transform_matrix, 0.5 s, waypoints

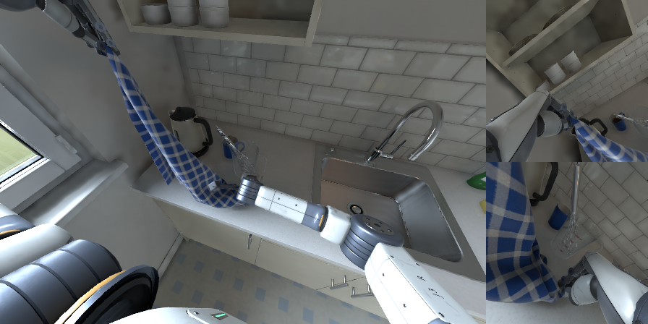R 440 126 984, 5 1 -100, 98 22 5, 0, tips 14 37 125, 24 45 124, 5 48 125, -13 47 122, -28 49 109. L 398 430 1438, 38 -8 -92, -93 0 -38, 0, tips 15 -47 124, 28 -50 126, 3 -49 126, -13 -47 122, -28 -49 109. Head 20 48. Camera 115 27 1531, 63 23 -74, 34 -94 0
right matrix: -0.216 0.975 0.049 0.440 0.976 0.216 0.013 0.126 0.002 0.050 -0.999 0.984; gripper: 0.000; thumb: 0.014 0.037 0.125; index: 0.024 0.045 0.124; middle: 0.005 0.048 0.125; ring: -0.013 0.047 0.122; little: -0.028 0.049 0.109
left matrix: -0.028 -0.925 0.378 0.398 -0.997 -0.003 -0.083 0.430 0.078 -0.379 -0.922 1.438; gripper: 0.000; thumb: 0.015 -0.047 0.124; index: 0.028 -0.050 0.126; middle: 0.003 -0.049 0.126; ring: -0.013 -0.047 0.122; little: -0.028 -0.049 0.109
head: 0.343 0.833

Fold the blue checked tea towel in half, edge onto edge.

right matrix: -0.226 0.972 0.069 0.438 0.968 0.216 0.130 0.071 0.111 0.096 -0.989 1.024; thumb: 0.018 0.062 0.115; index: 0.019 0.035 0.119; middle: 0.005 0.041 0.122
left matrix: -0.027 -0.926 0.376 0.398 -0.996 -0.007 -0.089 0.430 0.085 -0.377 -0.922 1.438; thumb: 0.018 -0.071 0.114; index: 0.019 -0.035 0.118; middle: 0.005 -0.040 0.121; ring: -0.013 -0.048 0.122
head: 0.341 0.833
